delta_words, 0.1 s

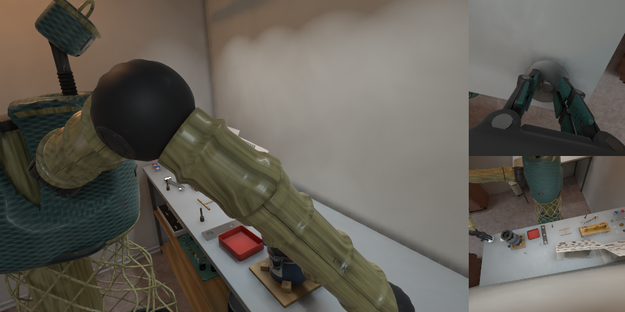R 219 628 341, 0 100 0, 47 0 -88, 38. Base. Camera 667, -2 32 95, 100 7 0

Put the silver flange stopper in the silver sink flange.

R right 1 down 3 away 1 tipaway 0 B500500500
